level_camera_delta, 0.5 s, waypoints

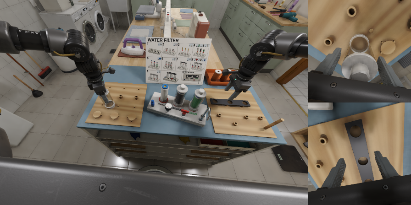R 433 484 422, 0 100 0, 8 0 100, 62. L -276 480 404, 0 100 0, 42 0 -91, 75. Camera 1467, 0 80 60, 100 0 0

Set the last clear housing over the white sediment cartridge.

R500500500 L500503500500500500491
